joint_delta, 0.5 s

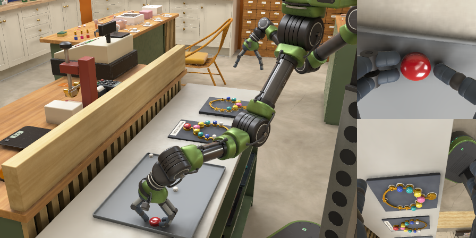R joints 9 42 76 35 -92 153, 700 -230 992, -14 22 -97, -84 -54 0, 126, tips 0 -75 146, 12 74 147, -12 74 147. L joints 94 34 64 34 -79 117, 93 840 827, -2 -1 -100, 84 54 -2, 38, tips 0 28 130, 12 -26 131, -12 -27 130. Torso joints 595. Base. Camera -711 1380 1608, 72 -57 -41, -62 -79 0

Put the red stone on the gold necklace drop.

L500500499499501500489t500494499i500506499m500505499 B500500500
